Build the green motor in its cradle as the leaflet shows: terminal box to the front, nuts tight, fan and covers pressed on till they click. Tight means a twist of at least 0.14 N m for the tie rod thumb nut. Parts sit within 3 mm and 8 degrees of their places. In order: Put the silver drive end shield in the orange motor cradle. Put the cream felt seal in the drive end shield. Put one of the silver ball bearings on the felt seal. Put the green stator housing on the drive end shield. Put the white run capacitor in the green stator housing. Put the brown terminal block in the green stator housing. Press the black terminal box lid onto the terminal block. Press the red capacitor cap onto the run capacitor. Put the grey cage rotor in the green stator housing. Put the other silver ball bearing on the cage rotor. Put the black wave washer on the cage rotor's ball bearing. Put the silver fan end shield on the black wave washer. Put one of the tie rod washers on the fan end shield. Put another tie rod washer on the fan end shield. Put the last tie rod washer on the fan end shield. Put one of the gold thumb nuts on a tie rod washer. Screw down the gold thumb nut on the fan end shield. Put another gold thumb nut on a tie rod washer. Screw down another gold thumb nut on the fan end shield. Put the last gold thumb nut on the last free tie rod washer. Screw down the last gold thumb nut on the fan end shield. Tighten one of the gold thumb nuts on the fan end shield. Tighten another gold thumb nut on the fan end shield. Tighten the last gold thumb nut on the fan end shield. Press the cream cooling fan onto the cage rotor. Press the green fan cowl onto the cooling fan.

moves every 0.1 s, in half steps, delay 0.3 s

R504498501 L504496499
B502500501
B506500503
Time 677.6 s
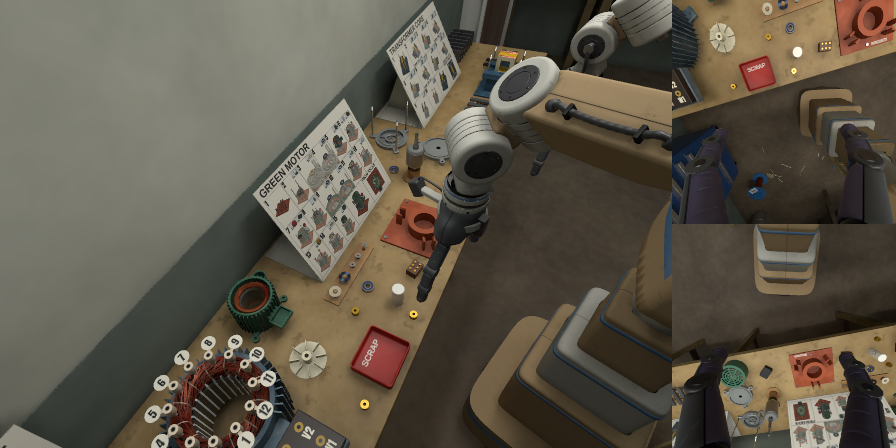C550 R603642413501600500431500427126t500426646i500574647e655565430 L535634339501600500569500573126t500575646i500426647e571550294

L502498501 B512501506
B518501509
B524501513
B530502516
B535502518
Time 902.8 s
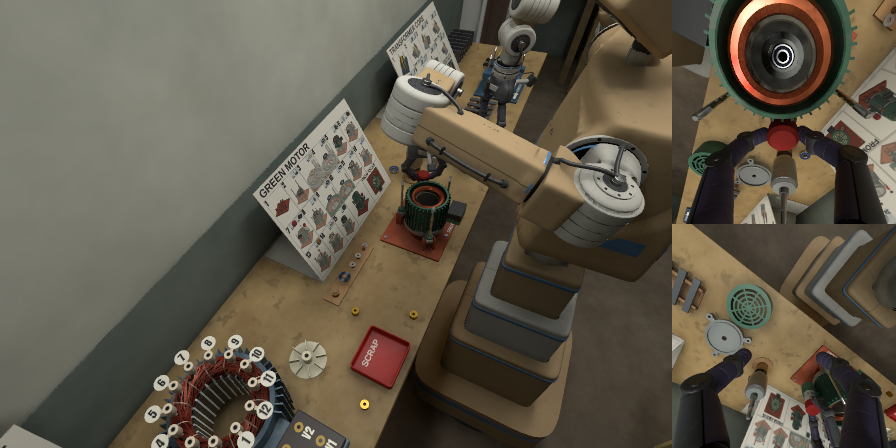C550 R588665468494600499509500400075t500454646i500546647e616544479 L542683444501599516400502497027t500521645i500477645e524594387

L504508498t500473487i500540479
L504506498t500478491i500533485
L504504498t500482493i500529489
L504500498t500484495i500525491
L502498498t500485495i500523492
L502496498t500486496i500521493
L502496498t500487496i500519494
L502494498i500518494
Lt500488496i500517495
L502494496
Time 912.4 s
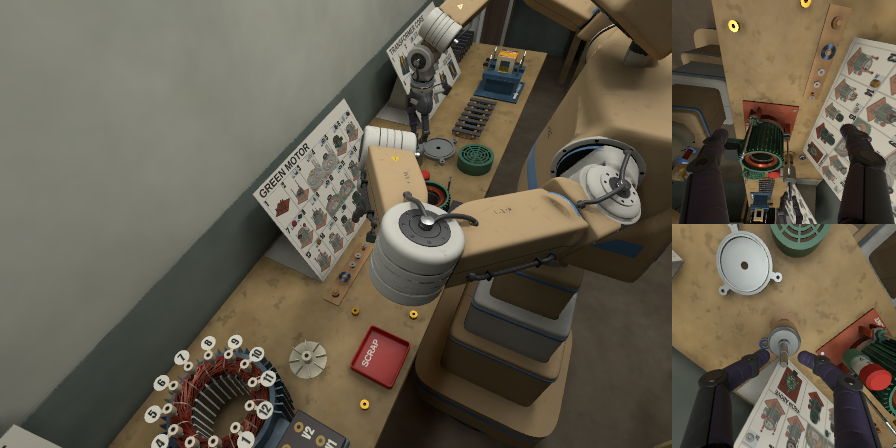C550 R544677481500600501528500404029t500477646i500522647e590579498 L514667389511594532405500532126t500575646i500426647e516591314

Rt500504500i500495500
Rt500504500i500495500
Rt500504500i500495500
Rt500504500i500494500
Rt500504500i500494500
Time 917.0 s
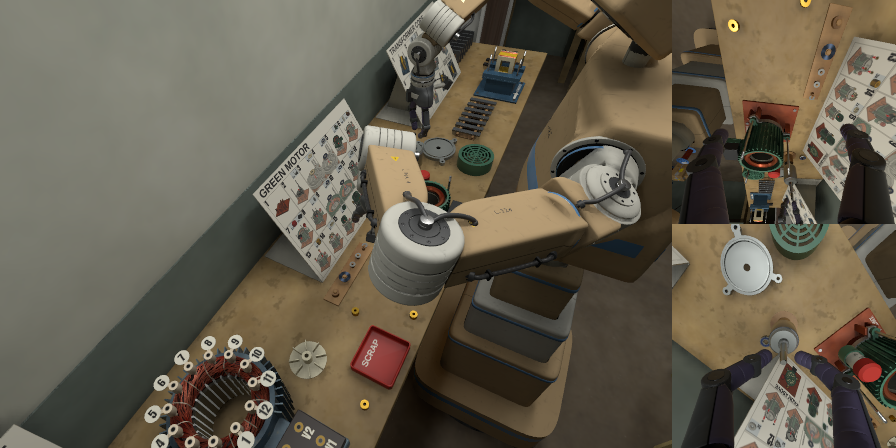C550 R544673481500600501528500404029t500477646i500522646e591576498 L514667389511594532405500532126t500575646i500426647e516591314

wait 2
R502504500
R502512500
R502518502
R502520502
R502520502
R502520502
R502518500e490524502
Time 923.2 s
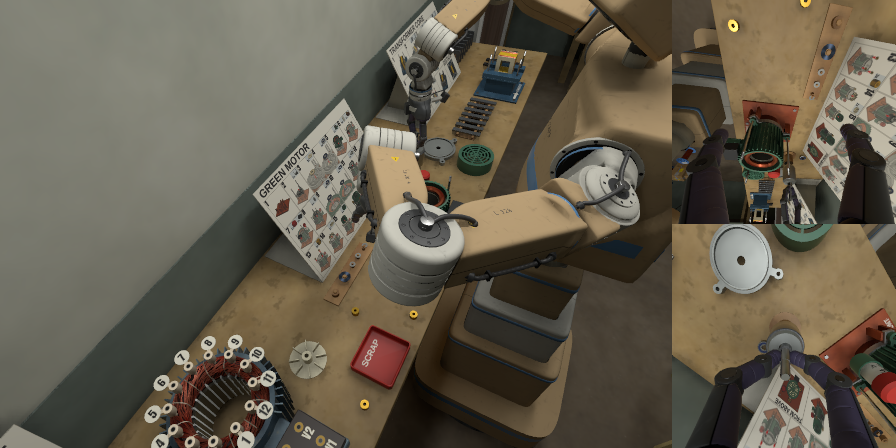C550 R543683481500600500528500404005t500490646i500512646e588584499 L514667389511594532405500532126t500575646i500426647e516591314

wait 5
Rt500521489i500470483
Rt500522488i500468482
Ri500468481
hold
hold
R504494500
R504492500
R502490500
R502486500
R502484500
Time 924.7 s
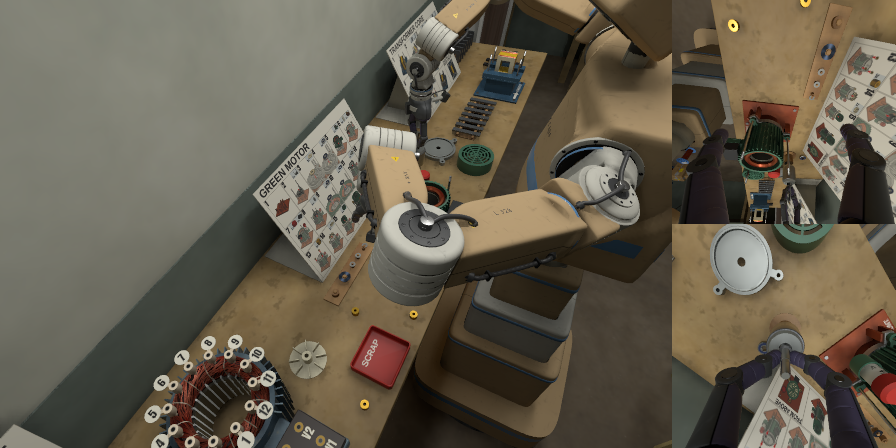C550 R543683482500600500528500404005t500491646i500512646e589584500 L514667389511594532405500532126t500575646i500426647e516591314

R504484500
R504486500
R504486500
hold
R504486500
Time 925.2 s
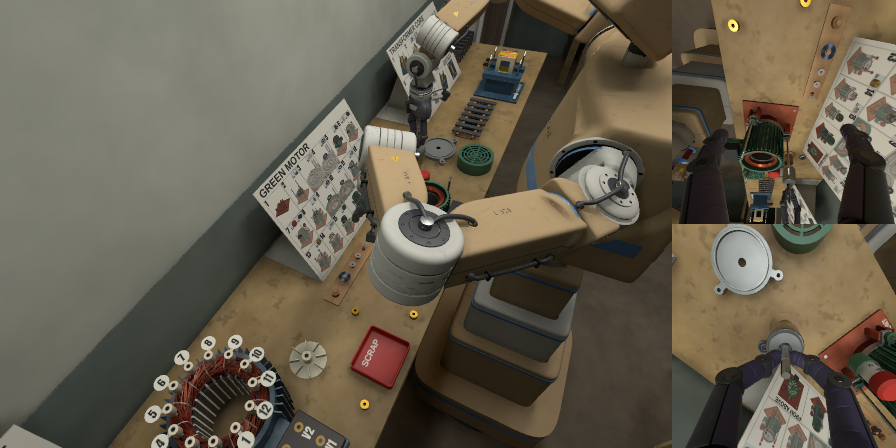C550 R543681481500600500528500404005t500491646i500512646e589583500 L514667389511594532405500532126t500575646i500426647e516591314

hold
hold
R502492502
hold
hold
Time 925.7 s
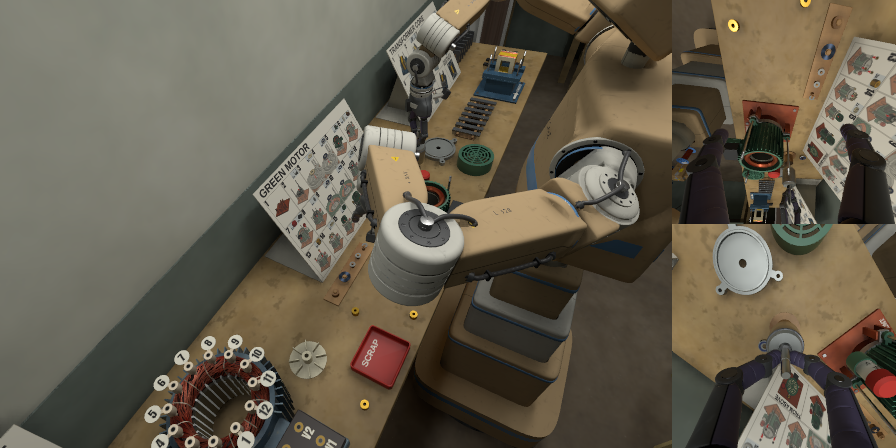C550 R543680481500600501528500404005t500491646i500512646e589583499 L514667389511594532405500532126t500575646i500426647e516591314

hold
R504490500
R504488500
R504486500
R504486502
hold
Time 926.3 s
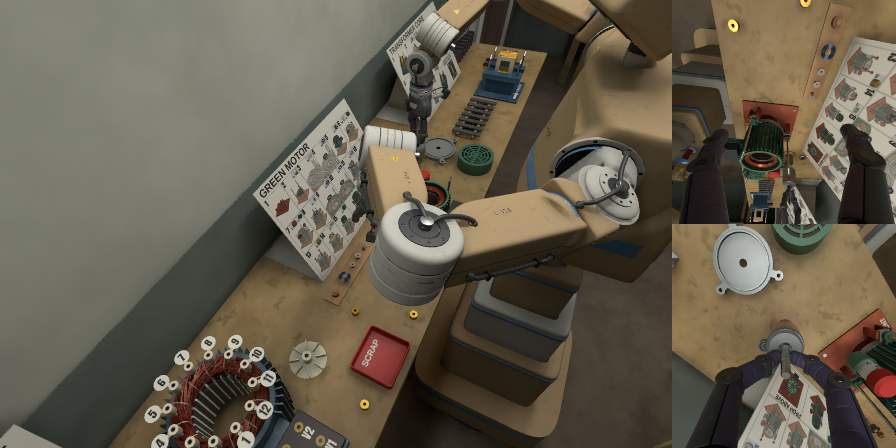C550 R543680481500600501528500404005t500491646i500512646e589583499 L514667389511594532405500532126t500575646i500426647e516591314

R504488500
R504488500
R504486500
R504486502
R504486500
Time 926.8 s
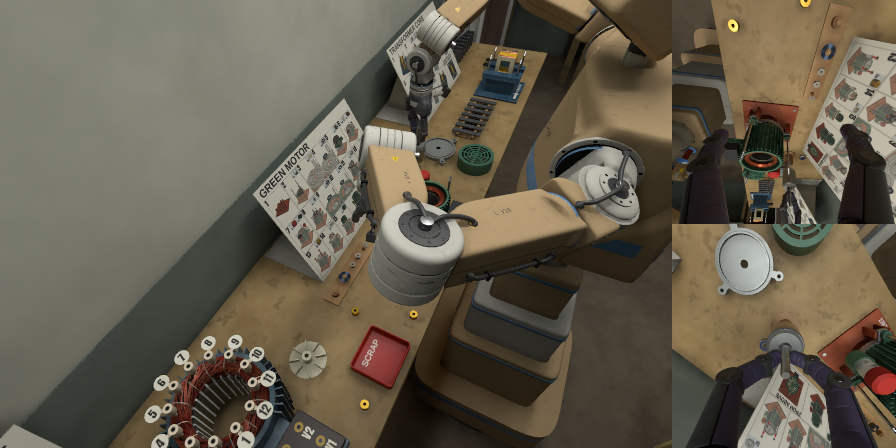C550 R543679482500600501528500404005t500491646i500512646e590582499 L514667389511594532405500532126t500575646i500426647e516591314

hold
R502488500
hold
R502488500
R504490500
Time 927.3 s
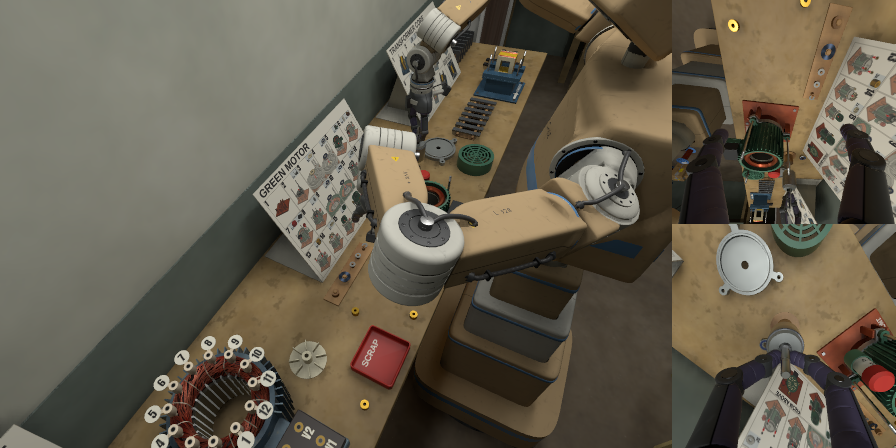C550 R543678482500600500528500404005t500491646i500512646e590581499 L514667389511594532405500532126t500575646i500426647e516591314

hold
hold
R504488502
R504484502
R504482500
R502480500
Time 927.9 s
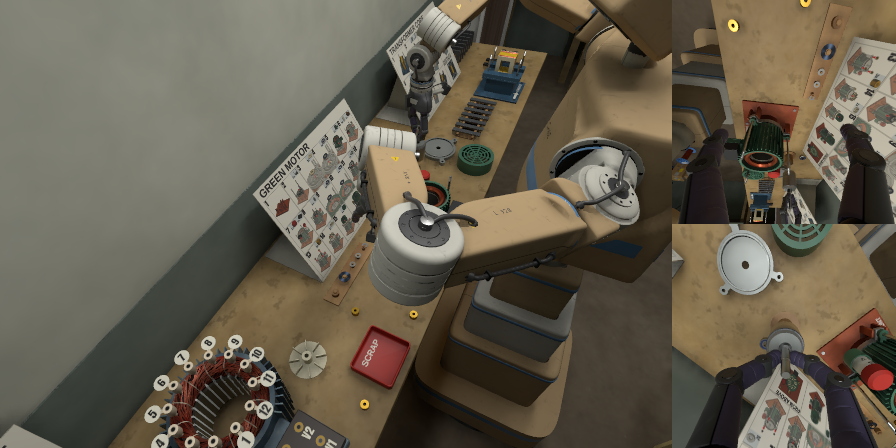C550 R543677482500600500528500404005t500491646i500512646e590581499 L514667389511594532405500532126t500575646i500426647e516591314

R502474500
R502470500
R504468500
R504468502
R504470502
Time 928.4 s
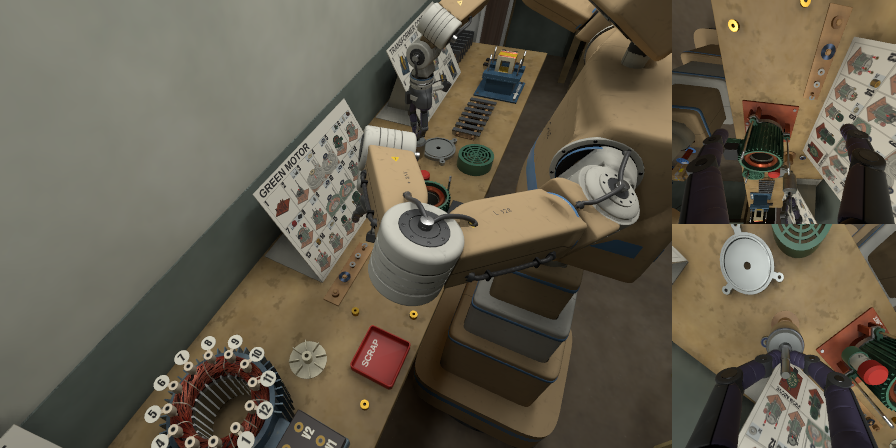C550 R543674482500600500528500404005t500491646i500512646e591579499 L514667389511594532405500532126t500575646i500426647e516591314

R504470500
R504470500
R504472500
R504478500
R504480500
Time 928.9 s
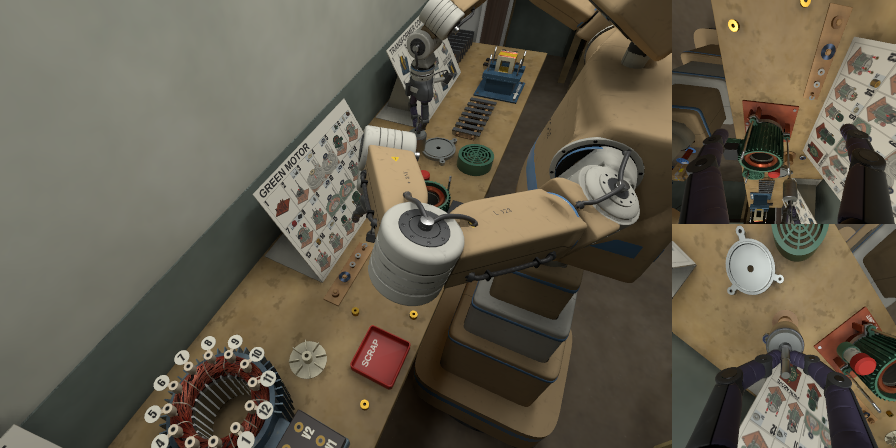C550 R543668482500600501528501404005t500491646i500512646e593575498 L514667389511594532405500532126t500575646i500426647e516591314

hold
R504490502
hold
hold
R504492500
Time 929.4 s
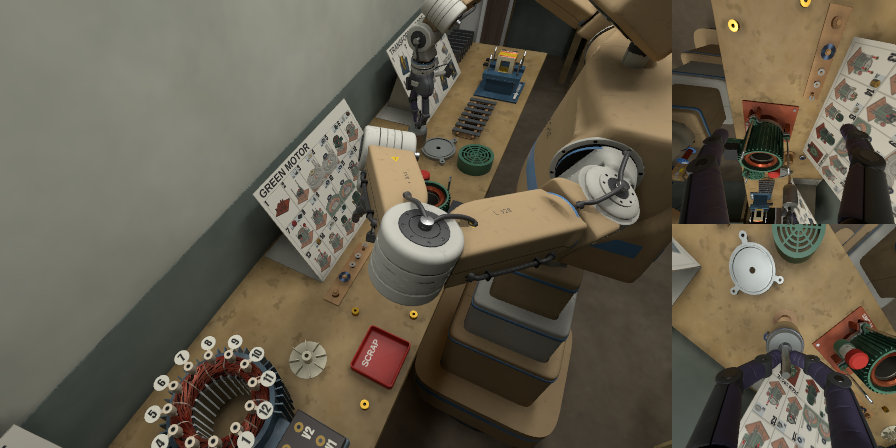C550 R543664482500600501528500404005t500491646i500512646e593574498 L514667389511594532405500532126t500575646i500426647e516591314

hold
L504496502
L506496506 B500502500
L508498510 B500505500
L510498514 B500508500
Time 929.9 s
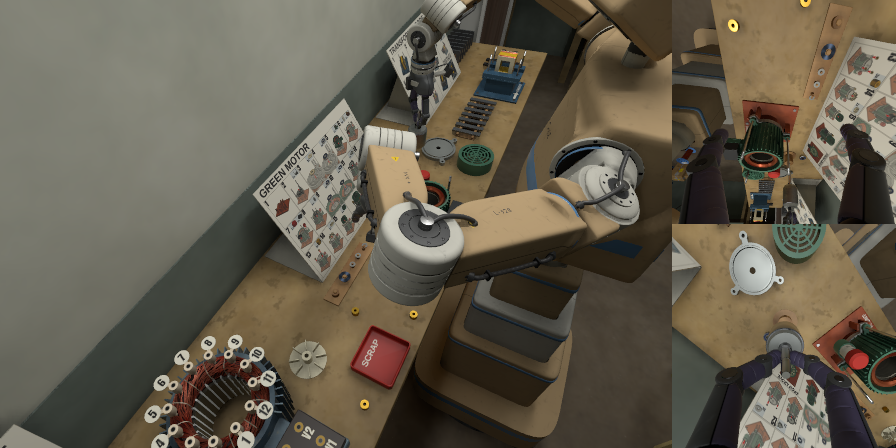C550 R543664482500600501528500404005t500491646i500512646e593574498 L514667389511594532405500532126t500575646i500426647e516591314

L512498516 B500510500
L514496520 B500512500
L516496524 B500514500
L518496528 B500515500
L518498528 B500516500
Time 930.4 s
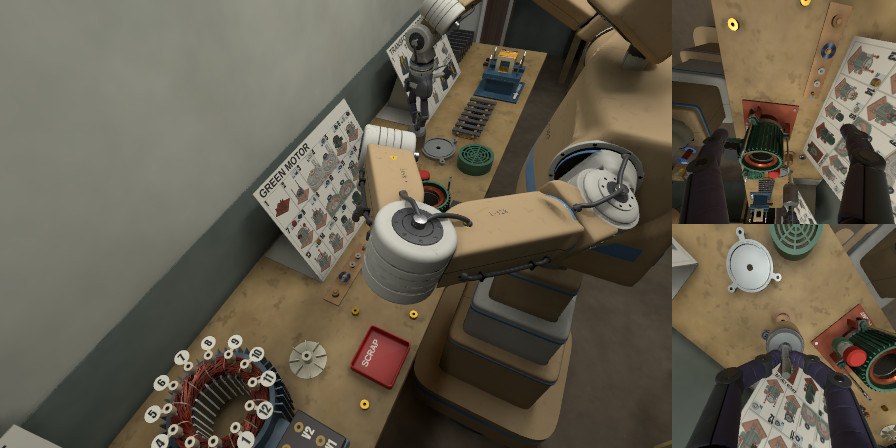C550 R542665479500600500528500404005t500491646i500512646e592574495 L514667390511594532405500532126t500575646i500426647e514591314

L518498528 B500516500
L518498526 B500515500
L518496526 B500514500
L516496524 B500513500
L512496518 B500511500
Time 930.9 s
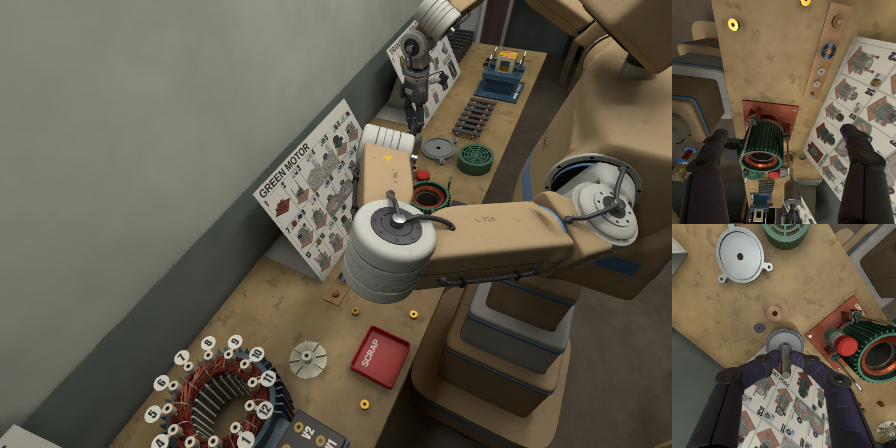C550 R538665472500600501528500404005t500491646i500512646e588574489 L514667390511594532405500532126t500575646i500426647e508590314

L512496514 B500509500
L510496510 B500506500
L506498506
L504498504
hold
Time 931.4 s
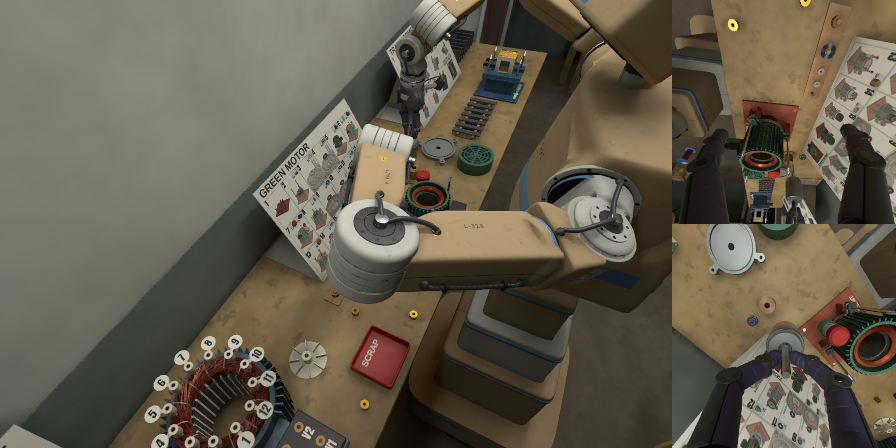C550 R535664467500600501528500404005t500491646i500512646e585574483 L514667389511594532405500532126t500575646i500426647e503589314

hold
hold
hold
hold
hold
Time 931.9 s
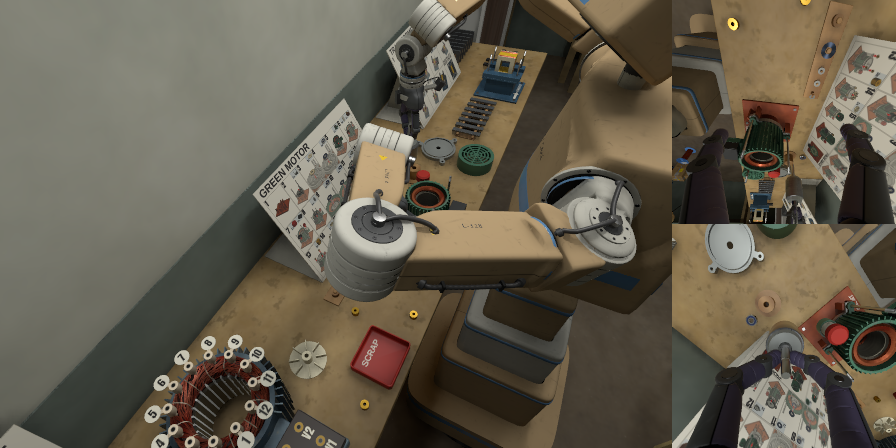C550 R535665467500600500528500404005t500491646i500512646e585574483 L514667390511594532405500532126t500575646i500426647e503589314

hold
hold
R504488500
R504484500
R504480498
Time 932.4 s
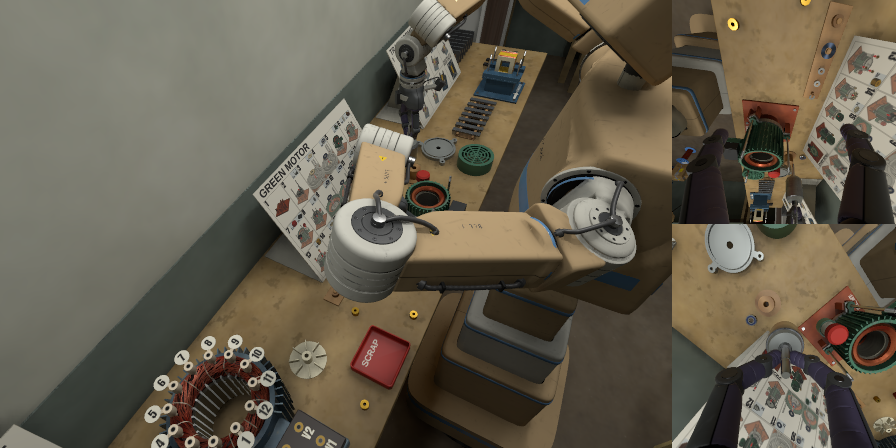C550 R535665466500600500528500404005t500491646i500512646e585574483 L514667390511594532405500532126t500575646i500426647e503589314

R504474498
R504460496
R506448496
R506440494
R506440494500500498500
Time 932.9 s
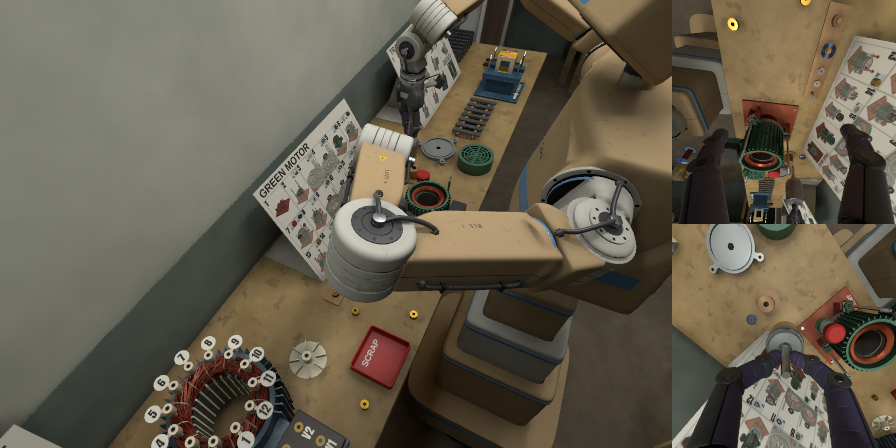C550 R535661466500600500528500404005t500491646i500512646e586571482 L514667390511594532405500532126t500575646i500426647e503589314

R504444492
R506452490
R506458480
R510470472
R511478460
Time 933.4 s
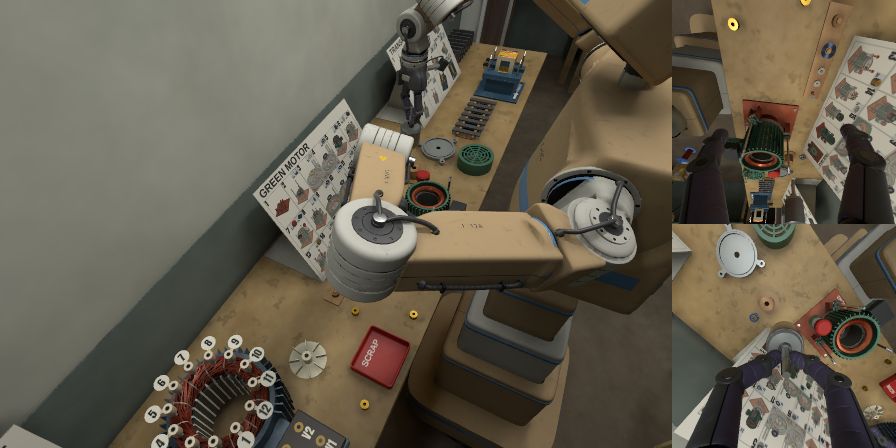C550 R535649464501600501528500404005t500491646i500512646e589565478 L514667390511594532405500532126t500575646i500426647e503589314

R515486454
R517490450498500500500
R517494452
R515494452
R515494452
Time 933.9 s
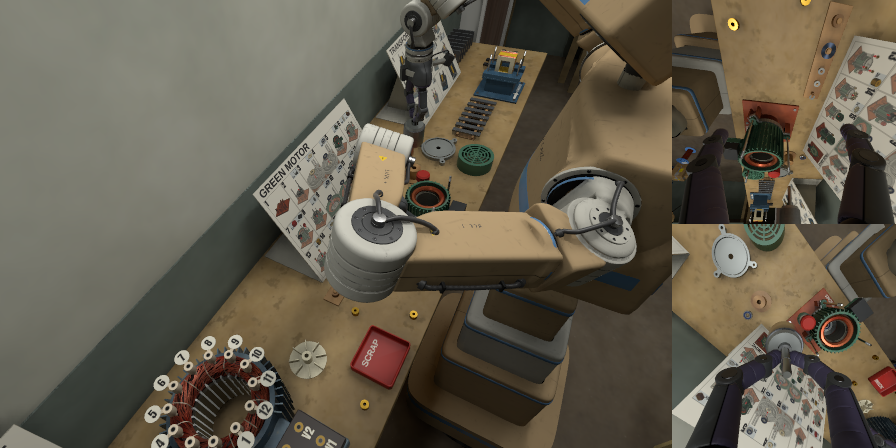C550 R537644455501600501528500404005t500491646i500512646e589563474 L514667390511594532405500532126t500575646i500426647e503589314

R515492450
R515492448
R515492450
R513492452e492498470
R513494450e492498468
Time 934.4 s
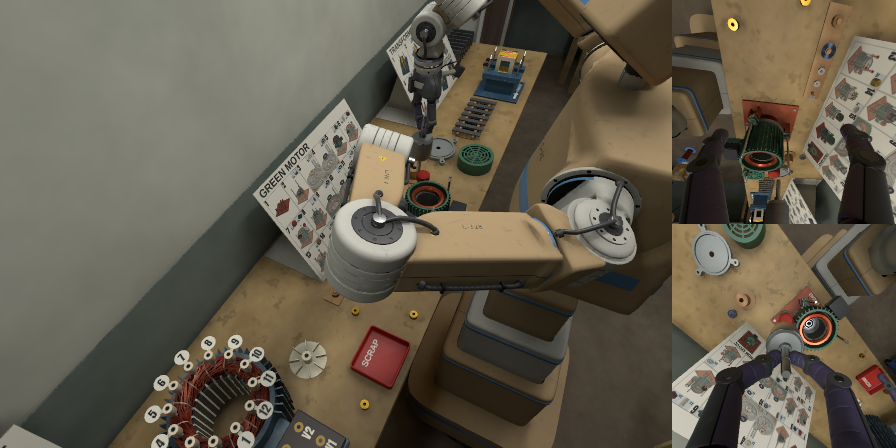C550 R540644442501600500527500404005t500491646i500512646e587562470 L514667390511594532405500532126t500575646i500426647e503589314

R513494450e492500468
R511500456e490504474
R510508468e488510480
R508520482e486514490
R506524494e486516498
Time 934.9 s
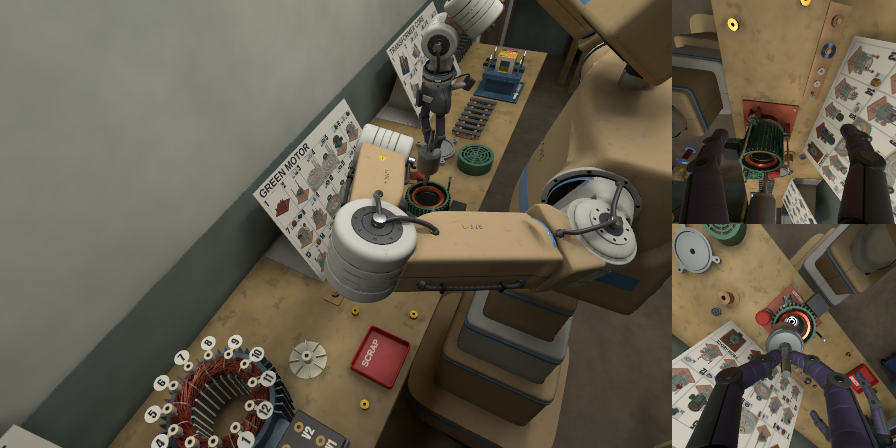C550 R542644430501600500528500404005t500491646i500512646e585562464 L514667390511594532405500532126t500575646i500426647e503589314

R504520500e488514500
R504514502e492512500
R504504500e496506498
Re498502496
hold
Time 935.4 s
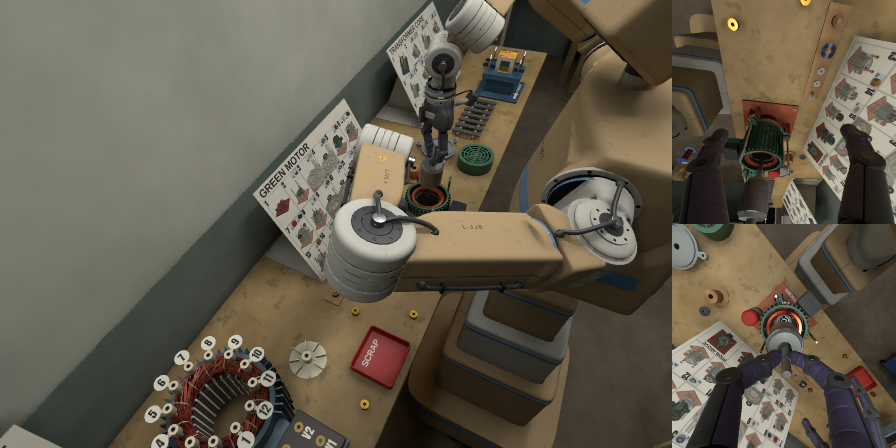C550 R543651425501600500528500404005t500491646i500512646e582566462 L514667390511594532405500532126t500575646i500426647e503589315

hold
R502498502
R502506502
R504516502
R504524502
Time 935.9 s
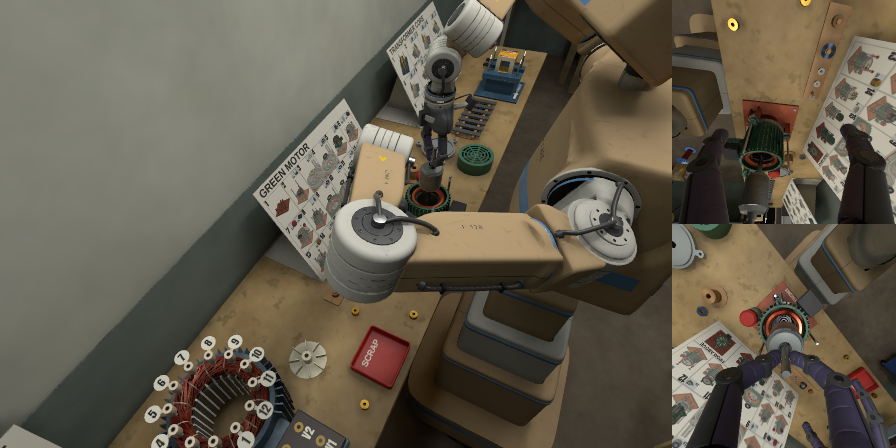C550 R543652425501600500528500404005t500491646i500512646e581567462 L514667390511594533405500532126t500575646i500426647e503590314

R504528502
R504530502
R504524502
R504518502
R504510502
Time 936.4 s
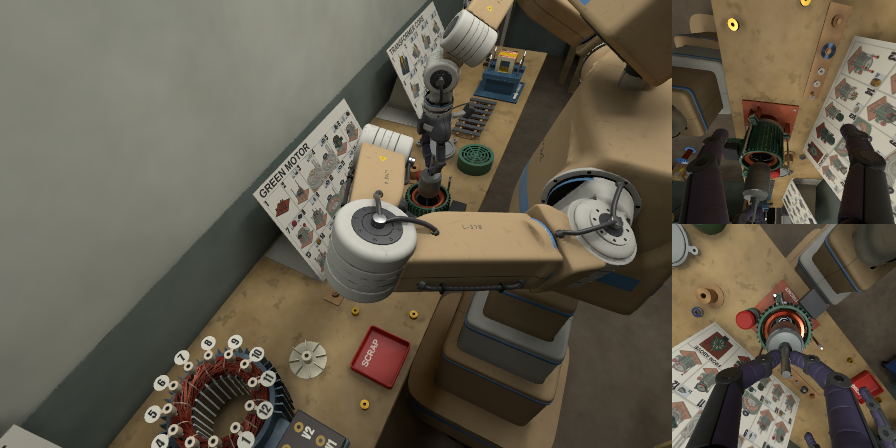C550 R543660425501600500528500404005t500491646i500512646e578572464 L514667390511594532405500532126t500575646i500426647e503590315

R504506500
hold
hold
hold
R504492502
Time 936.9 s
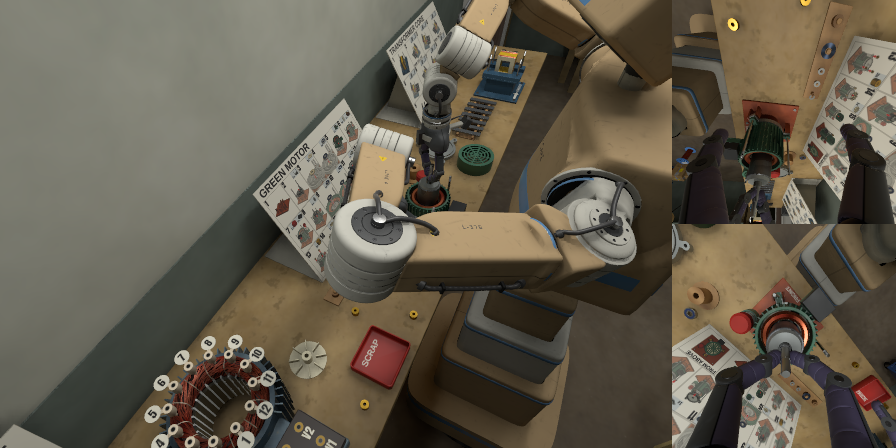C550 R543665426501600500528500404005t500491646i500512646e577575464 L514667390511594532405500532126t500575646i500426647e503590314

hold
R504496500
R504500500
R502504500
R502506500
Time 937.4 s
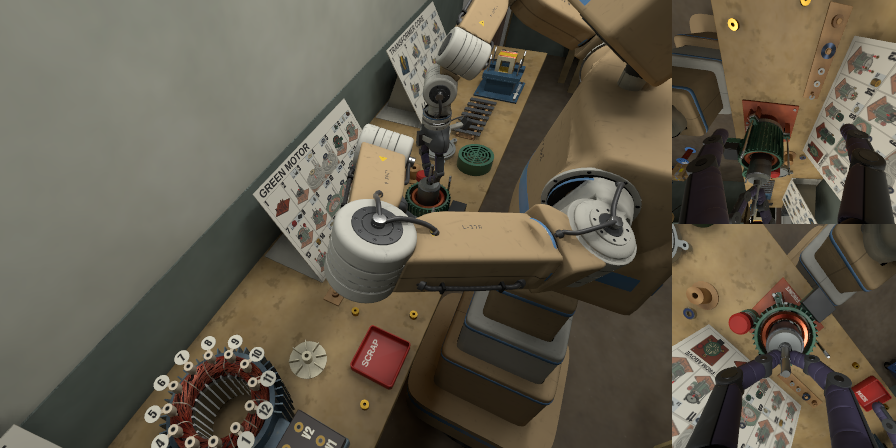C550 R543665426501600500528500404005t500491646i500512646e577575464 L514667390511594532405500532126t500575646i500426647e503590314

R504506500
R504504500
R504502502
R504500502
R504500500
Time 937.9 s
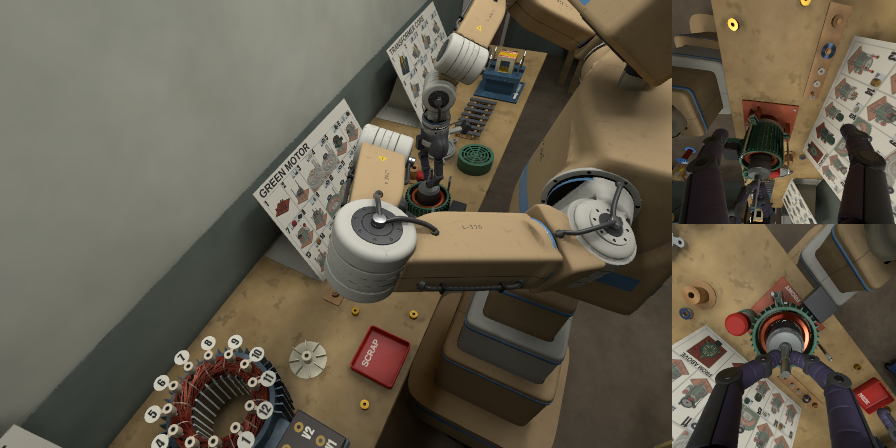C550 R543669425501600500528500404005t500491646i500512646e576577464 L514667390511594532405500532126t500575646i500426647e503590314

R504500500e498500494
Re500498494
hold
hold
hold
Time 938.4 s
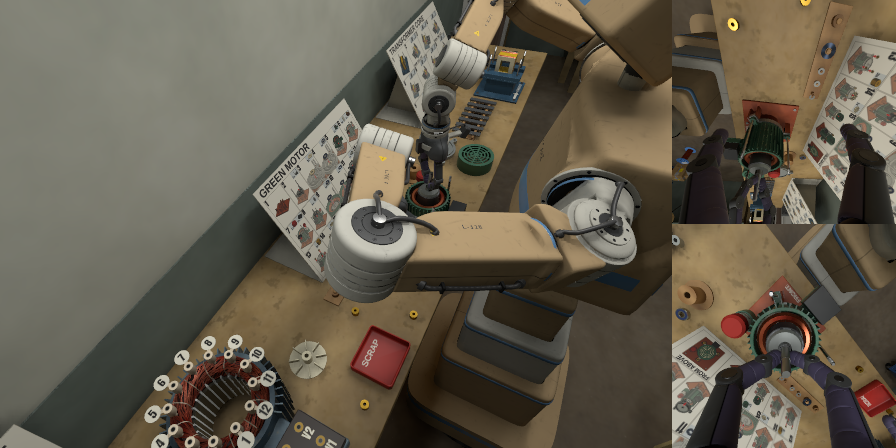C550 R543671425501600500528500404005t500491646i500512646e575578464 L514667390511594532405500532126t500575646i500426647e503589315

R502496502
R502502502
R502508502
R504510500
R504510500
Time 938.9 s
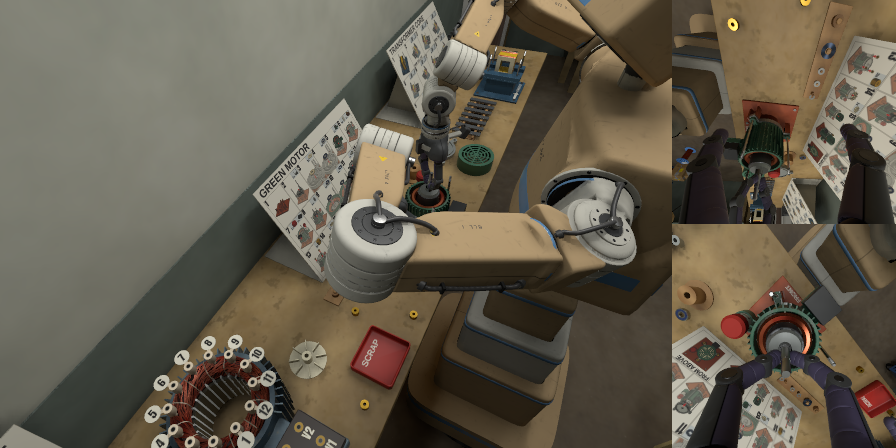C550 R543671425501600500528500404005t500491646i500512646e575578464 L514667390511594532405500532126t500575646i500426647e503590314

R504510502
R504508502
R504506502
R504502502
R504500500
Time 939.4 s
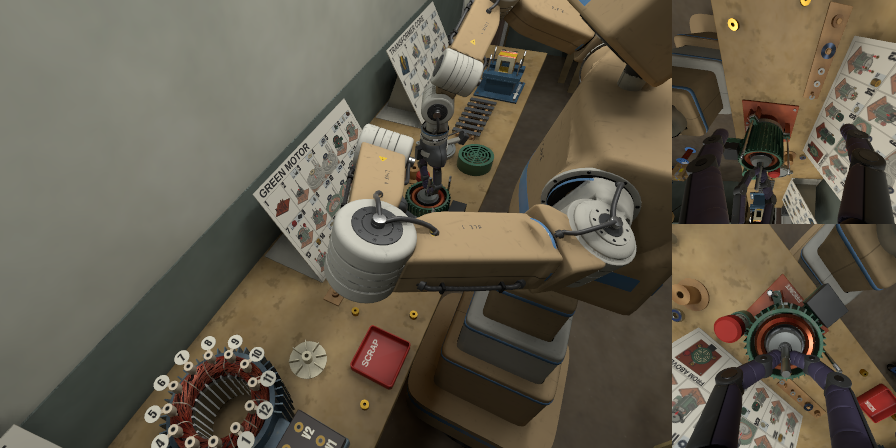C550 R543676426501600500527500404005t500491646i500512646e574581464 L514667390511594532405500532126t500575646i500426647e503590314

R504498500
hold
R504494502
hold
hold
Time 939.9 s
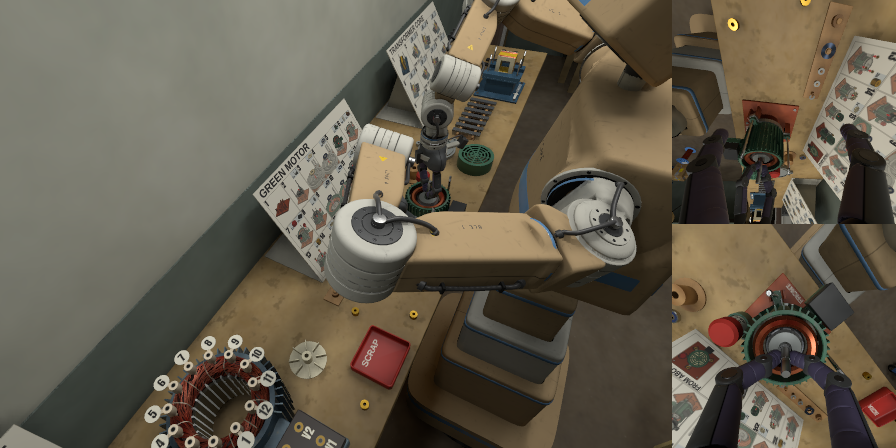C550 R543678426501600500528500404005t500491646i500512646e573583464 L514667390511594532405500532126t500575646i500426647e503590314

hold
R502494500
hold
R504494500
R504494500
hold
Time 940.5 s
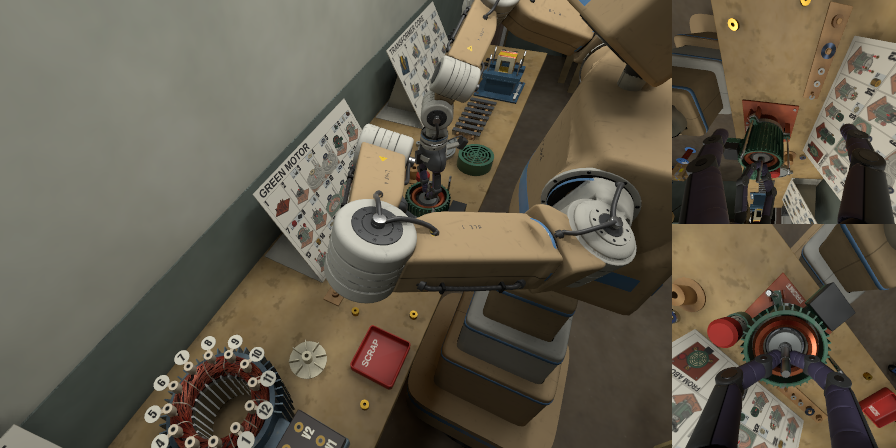C550 R543679426501600500528500404005t500491646i500512646e573583464 L514667390511594532405500532126t500575646i500426647e503590314

hold
hold
R504494502
R504496502
R504498500
R504498500
hold
R504498502
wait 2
R504502500t500511495i500482492
R504500500t500499500i500499500
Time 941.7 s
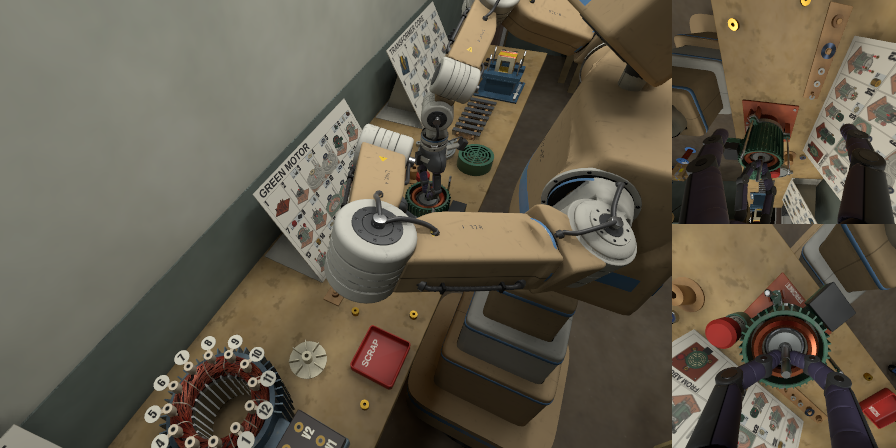C550 R543679425501600500528500404004t500491646i500512646e573583464 L514667390511594532405500532126t500575646i500426647e503590315

R504498502t500498500i500502500
R504496502t500496500i500504500
Rt500489500i500510500
Rt500479500i500521500
Rt500484500i500515500
Rt500492500i500508500
hold
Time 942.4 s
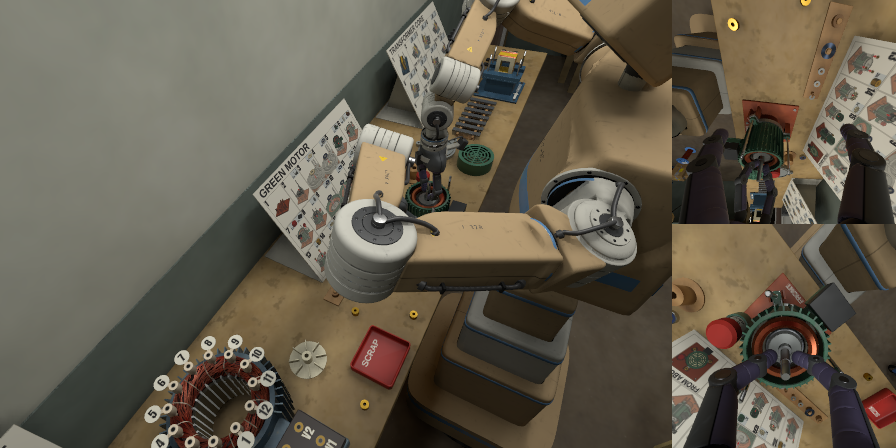C550 R543679426501600500528500404029t500477646i500523646e573583464 L514667390511594532405500532126t500575646i500426647e503590315

hold
R502480500
R502458500
R502436504
R502428514502500502500e524452504
R497446538e524462518
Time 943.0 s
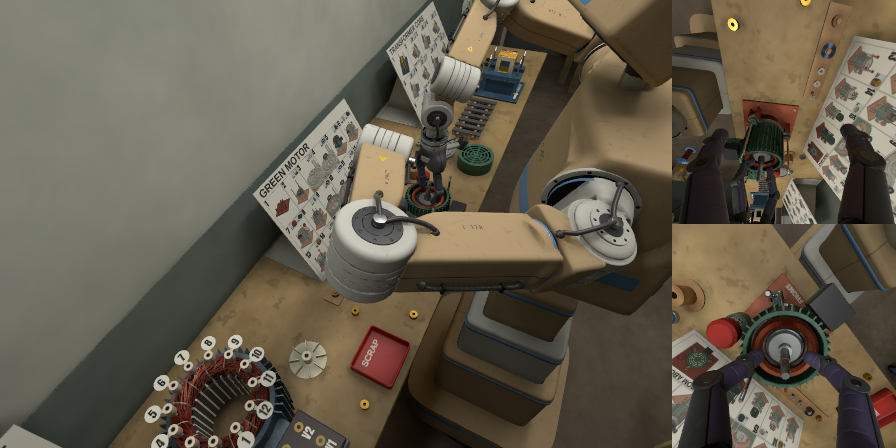C550 R543677425501600500528500404045t500469646i500531646e574581464 L514667390511594532405500532126t500575646i500426647e503590315

R491472564500500500500e519482536
R489494584e515498548
R489502594
R489508592
R487512590
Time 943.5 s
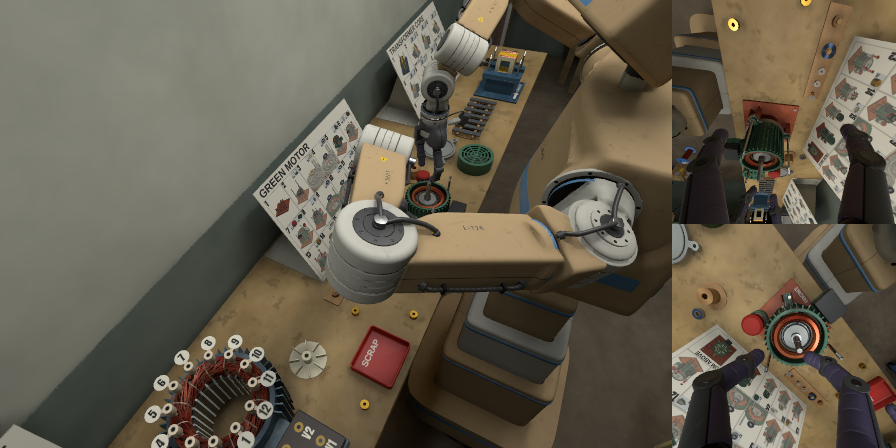C550 R542665432500600500528500404045t500469646i500531646e579573468 L514667389511594533405500532126t500575646i500426647e503590315

R487528584
R487544578
R485556572
R485558570
R483558570
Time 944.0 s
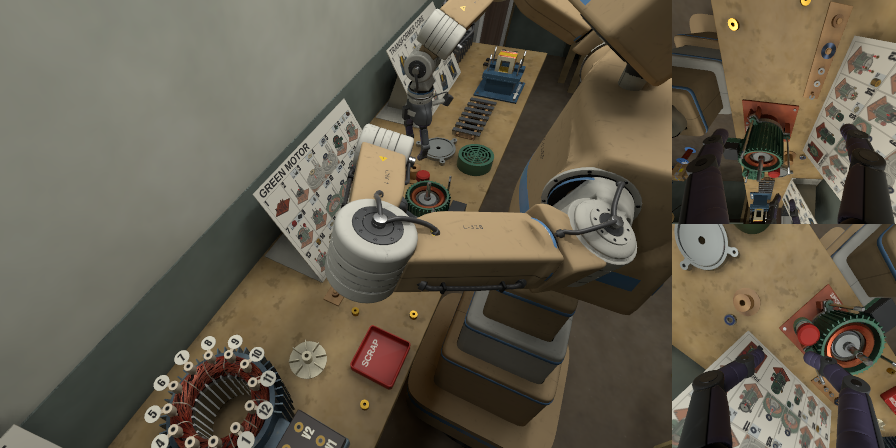C550 R537670458501600500528500404045t500469646i500531646e582578482 L514667390511594533405500532126t500575646i500426647e503590314

R483556570
R483558570e490564518
R485558568e490572516
R487566558e488576510
R491572546e486574500
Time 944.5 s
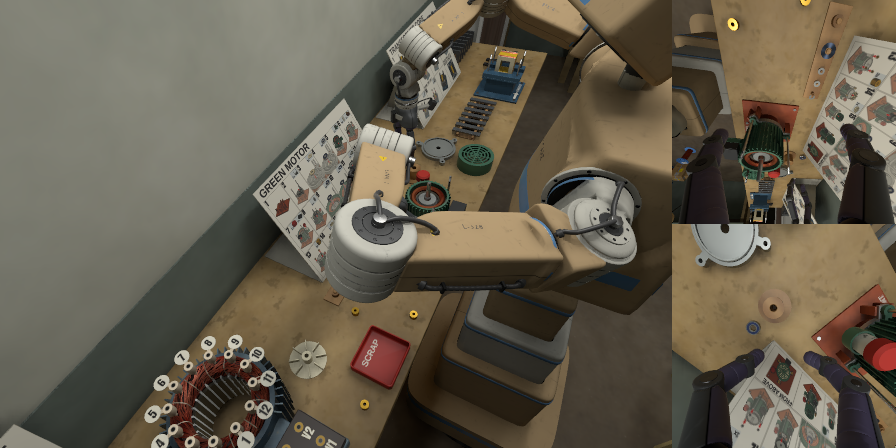C550 R532686476501600500528500404045t500469646i500531646e580590488 L514667390511594533405500532126t500575646i500426647e503590314

R494572526e488572490
R498568512e488568486
R498554504
R500536502
R502518502
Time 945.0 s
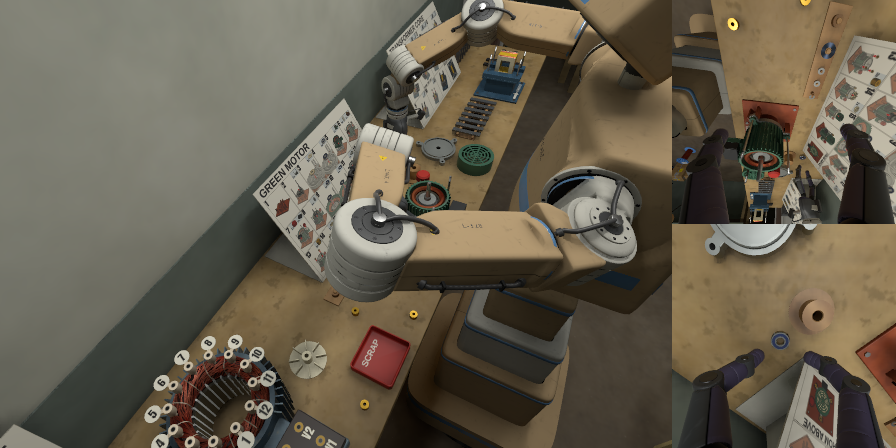C550 R529704488501600500528499404045t500469646i500531646e577609488 L514667390511594532405500532126t500575646i500426647e503589314

hold
hold
hold
hold
R504498498
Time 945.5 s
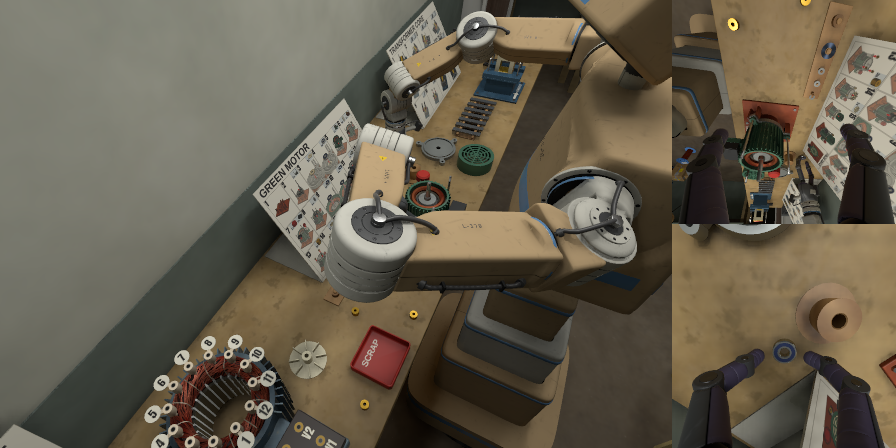C550 R528711489500600500528500404045t500469646i500531646e577613487 L514667390511594532405500532126t500575646i500426647e503589314

R504498496
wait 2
R504496500
hold
R504498500t500501500
R504504500t500506499i500492499
R504508500t500502500i500497500
R506510500t500507498i500490498
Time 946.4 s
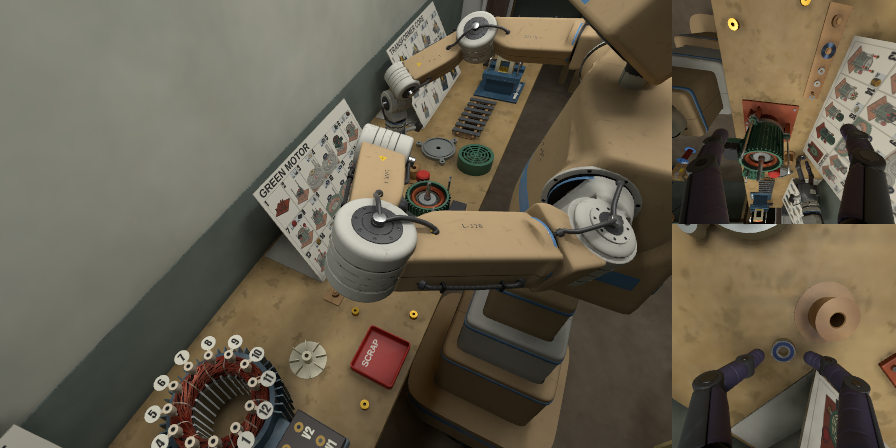C550 R528711489500600500528500404045t500469646i500531646e577613487 L514667390511594532405500532126t500575646i500426647e503589314

R506508500t500499500i500501500
R504504500
R504502500
R504500500
Ri500501501
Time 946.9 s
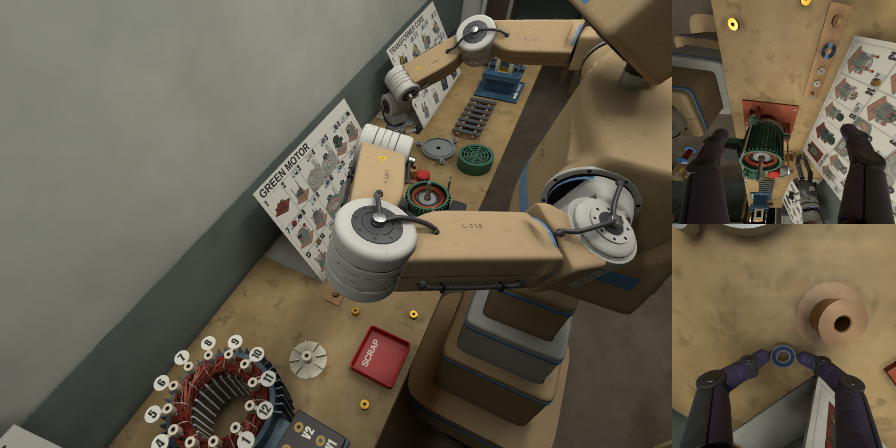C550 R529714489500600500528500404034t500474645i500524646e577615486 L514667390511594532405500532126t500575646i500426647e503589314

Ri500501501
hold
Rt500504500i500496500
Ri500495500
Rt500504500
Rt500504500i500495500
Rt500504500i500496500
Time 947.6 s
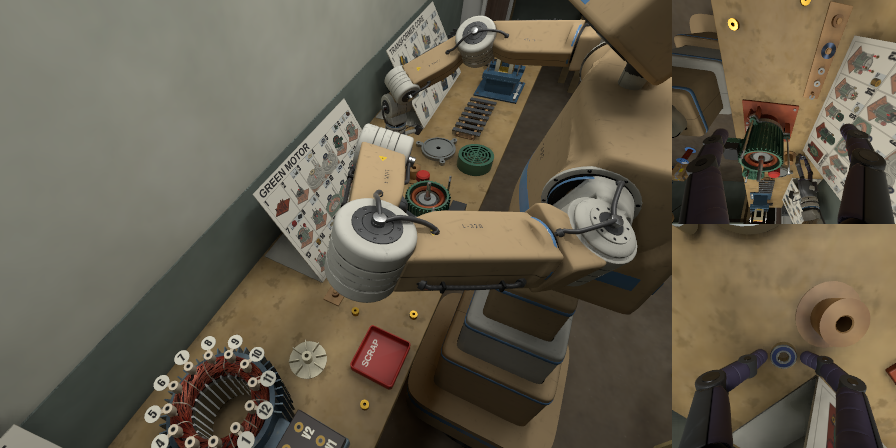C550 R529714489500600500528500404033t500475646i500525646e577615486 L514667390511594532405500532126t500575646i500426647e503589314

Rt500499500i500499500
Rt500502499i500495498
Rt500506498i500490497
hold
hold
Rt500506498
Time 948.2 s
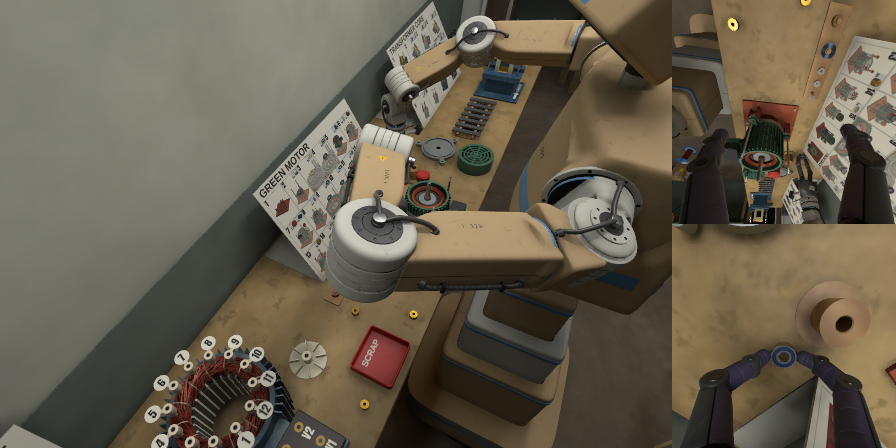C550 R529714489500600500528500404028t500477646i500521646e577615486 L514667390511594532405500532126t500575646i500426647e503589314

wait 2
R504492500
R504484500
R504478500e500498500
R504474498
R504470500
R502466500
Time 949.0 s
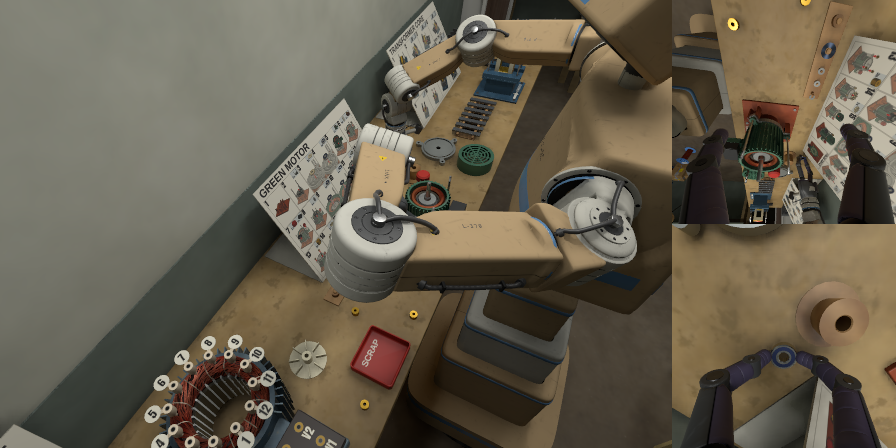C550 R528712489500600500528500404027t500478645i500521646e577614487 L514667390511594532405500532126t500575646i500426647e503589314

R504476500
hold
hold
hold
R506482494
